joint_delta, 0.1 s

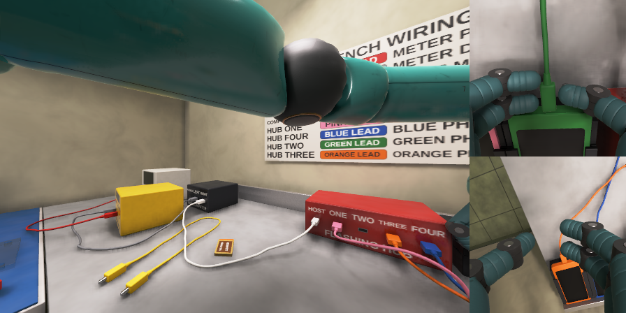R joints 111 108 -68 115 113 -100 -35, 394 -389 217, -1 0 -100, 32 95 0, 23, tips 0 -20 146, 12 19 147, -12 19 147. L joints 114 5 -70 38 -93 91 137, 549 -136 37, -5 -2 -100, 17 99 -2, 15, tips 0 18 130, 12 -14 130, -12 -15 131. Torso joints 407. Base. Head 36 0. Camera 172 53 188, 81 59 0, 59 -81 0

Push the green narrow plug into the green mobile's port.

R500500500500500500500501t500500500i500500500m500500500 L500500500500500500500508t500502499i500494500m500495499 B500500500 E500500
